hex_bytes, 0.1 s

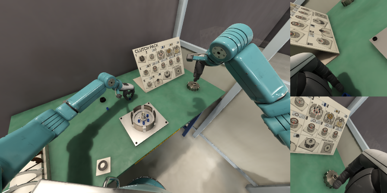R 238 297 400, 2 100 4, 27 -4 96, 9, tips 15 30 125, 15 63 126, 6 44 74. L -104 518 468, 0 100 0, -70 0 -72, 10, tips 15 -29 124, 15 -64 126, 6 -44 74. Base. Camera 545, 0 74 68, 100 0 0

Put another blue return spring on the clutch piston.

800800800800800800E8C8008008008008008008008008007F97F8815800800800E42800800800800800800800800800800800800
